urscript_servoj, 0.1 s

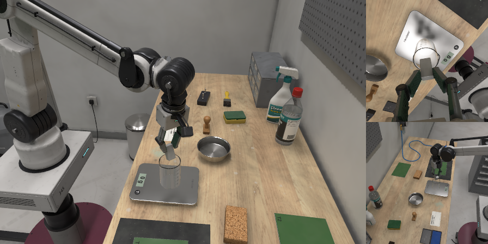R joints 17 14 112 5 98 -146, 570 -138 1054, -11 13 -98, -77 -64 0, 26. Torso joints 243. Camera 666 -751 1558, -7 83 -56, 100 10 1
servoj([0.2918, 0.2464, 1.9504, 0.0953, 1.7161, -2.5490])
rq_move(202)
set_torso([0.243])

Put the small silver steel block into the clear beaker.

servoj([0.2917, 0.2720, 2.0189, 0.0952, 1.7159, -2.5489])
rq_move(226)
